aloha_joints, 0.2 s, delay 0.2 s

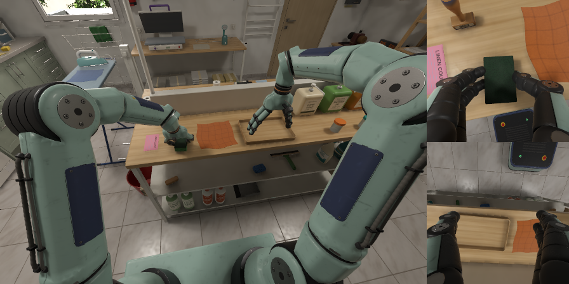R joints -2 17 -7 91 -43 84 -113, 563 -360 1095, 0 0 -100, 0 100 0, 152, tips 0 -92 177, 15 90 178, -15 90 178. L joints -24 40 -8 101 -50 30 124, 690 62 945, 42 -6 -91, -15 -99 0, 48, tips 0 37 177, 15 -32 178, -15 -34 179. Torso joints 498. Camera 50 -13 1585, 68 -11 -72, -16 -99 0
[-0.413, 0.693, -0.133, 1.767, -0.871, 0.519, 2.168, 0.31, 0.000, 0.037, 0.177, 0.015, -0.032, 0.178, -0.015, -0.034, 0.179, -0.027, 0.303, -0.124, 1.588, -0.755, 1.469, -1.981, 1.00, 0.000, -0.092, 0.177, 0.015, 0.090, 0.178, -0.015, 0.090, 0.178, 0.498]

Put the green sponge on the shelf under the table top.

[-0.572, 0.575, -0.233, 1.987, -0.918, 0.450, 2.343, 0.22, 0.000, 0.034, 0.177, 0.015, -0.030, 0.178, -0.015, -0.030, 0.178, -0.027, 0.303, -0.124, 1.589, -0.754, 1.467, -1.980, 1.00, 0.000, -0.092, 0.177, 0.015, 0.090, 0.178, -0.015, 0.090, 0.178, 0.498]
